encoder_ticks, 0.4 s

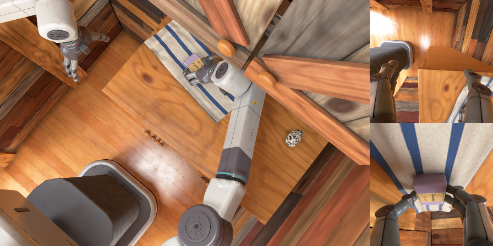R joints 110 13 -125 44 -30 62 23, 748 -11 26, 9 51 -86, -99 17 0, 47, tips 0 -33 145, 12 31 147, -12 32 146. L joints 116 52 -95 92 -79 98 41, 545 239 112, 0 0 -100, 100 0 0, 126, tips 0 75 145, 12 -74 147, -12 -74 147. Torso joints 230. Camera 484 -179 997, 10 9 -99, 64 -77 0
3294,2196,628,2549,1712,2750,2307,47,0,-33,145,12,31,147,-12,32,146,3364,2635,970,3095,1150,3166,2515,126,0,75,145,12,-74,147,-12,-74,147,230

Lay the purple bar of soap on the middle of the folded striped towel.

3294,2195,628,2546,1712,2750,2307,55,0,-37,146,12,35,147,-12,36,146,3364,2635,970,3095,1150,3167,2515,126,0,75,145,12,-74,147,-12,-74,147,230
